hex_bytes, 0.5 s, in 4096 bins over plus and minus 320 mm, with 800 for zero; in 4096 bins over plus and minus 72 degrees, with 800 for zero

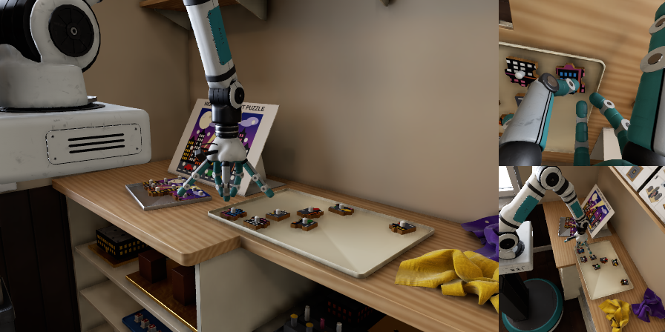R -57 310 998, -1 100 0, 0 0 100, 24, tips 0 -20 146, 113 -37 129, 12 16 146, -12 16 147, -110 -35 132. Base. Camera 371, 0 23 97, 100 0 0

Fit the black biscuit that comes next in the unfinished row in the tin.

7AA7BE82E7FC7FE87BD80800800800800800800800800800800800800800800800800800800
